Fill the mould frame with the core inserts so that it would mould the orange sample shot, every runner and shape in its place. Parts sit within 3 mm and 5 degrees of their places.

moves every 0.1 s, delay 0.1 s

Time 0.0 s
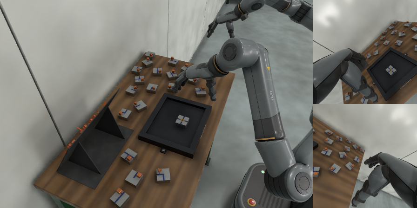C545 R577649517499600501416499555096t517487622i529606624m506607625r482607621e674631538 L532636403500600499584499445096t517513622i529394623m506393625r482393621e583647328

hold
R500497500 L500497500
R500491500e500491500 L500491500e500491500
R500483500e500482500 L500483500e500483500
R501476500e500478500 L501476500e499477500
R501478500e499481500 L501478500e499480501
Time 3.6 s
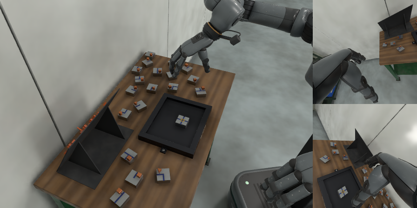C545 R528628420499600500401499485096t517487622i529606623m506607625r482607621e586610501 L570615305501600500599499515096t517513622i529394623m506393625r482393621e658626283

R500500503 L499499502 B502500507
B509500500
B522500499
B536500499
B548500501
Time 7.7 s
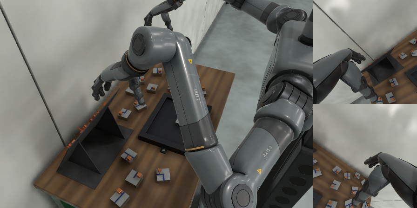C545 R502628495499600500409499542096t517487622i529606623m506607625r482607621e595610531 L475615376500600499591499458096t517513622i529394623m506393625r482393621e536626309

R495505486490502502500
R493506481485503502500e499506500
R492506476480505503500e497507498
R491505472476507503500e497511498
R490505468472508502500e496515497
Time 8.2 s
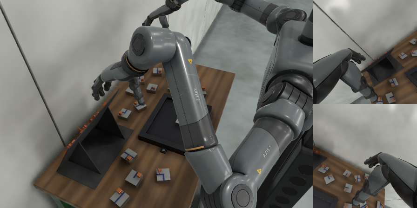C545 R499631484495596474412508546096t517487622i529606623m506607625r482607621e594615530 L475615376500600499591499458096t517513622i529394623m506393625r482393621e536626309

R489502465467509501500e497517497
R488498464462512500500e497519496
R487493464458515498500e498520496
R486488467453517495500e497523494
R485483471448518492500e499527493
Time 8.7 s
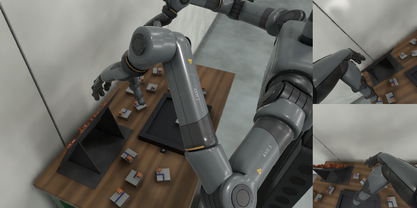C545 R493630466485566426422538549096t517487622i529606623m506607625r482607621e592622528 L475615376500600499591499458096t517513622i529394623m506393625r482393621e536626309

R483476476441519489500e501530492
R483468485434519486500e504534491
R487461498431517485500e507536490
R492457513431514487500e511537489
R496459528433513489500e515538488
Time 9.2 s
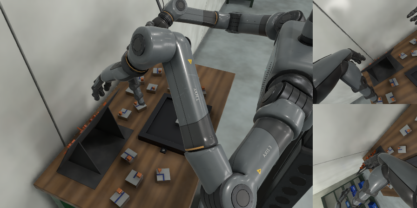C545 R483611456456463418450586488096t517487622i529606623m506607625r482607621e595642523 L475615376500600499591499458096t517513622i529394623m506393625r482393621e536626309

R498467544436513489500e518537487
R499482557437513487500e520536486
R498502567438514484500e523535484
R499526572439514480500e525534482
R501548571439514477500e526534480
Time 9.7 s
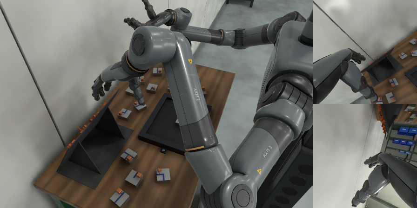C545 R481600486428431508455538419096t517487622i529606623m506607625r482607621e606660516 L475615376500600499591499458096t517513622i529394623m506393625r482393621e536626309

R506568561441513474500e527532479 L501500501
R512585545443511471500e528528478
R519595529444510469500e528525477
R526598513445508467500e527521479
R532591500448507466500e522513486
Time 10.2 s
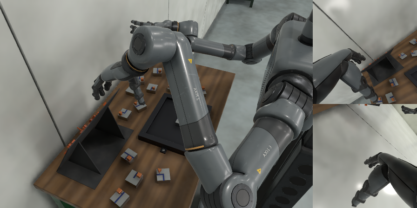C545 R486644513420518558439475425096t517487622i529606623m506607625r482607621e621673506 L475615376500600499591499458096t517513622i529394623m506393625r482393621e536626309

R532574494452509467500e515503497
R527552497458512471500e505495508
R520530505467515476500e498489516
R515516512475518480500e494485519
R513508515480519483500e493484519
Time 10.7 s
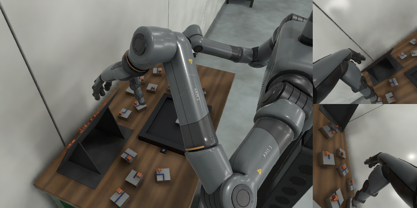C545 R500676512455584530414467461096t517487622i529606623m506607625r482607621e625673508 L475615376500600499591499458096t517513622i529394623m506393625r482393621e536626309

R512503516483519486500e494484517
R511501516486519488500e495485515
R510499515488518489500e495486514
R509498514490517491500e496488512
R508497512492515493500e497489510
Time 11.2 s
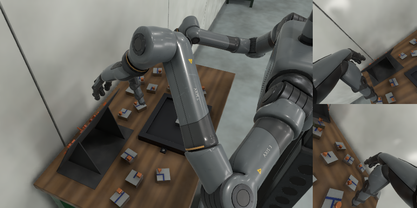C545 R508678521488599510401488506096t517487622i529606623m506607625r482607621e621663517 L475615376500600499591499458096t517513622i529394623m506393625r482393621e536626309

R507497510494513494500e498490508
R506497509495511495500e498492506
R505497507496509497500e499494505
R504498505498506498500e500496504
R502499502499503499500
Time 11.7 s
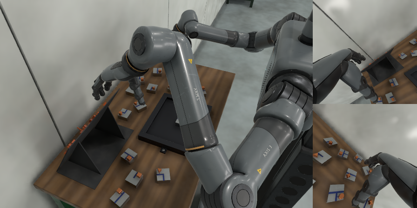C545 R511677526498600501404498526096t517487622i529606623m506607625r482607621e620660520 L475615376500600499591499458096t517513622i529394623m506393625r482393621e536626309

hold
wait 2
R500500500r500498500
Rr502475501
Rr505445485
Rr504441460
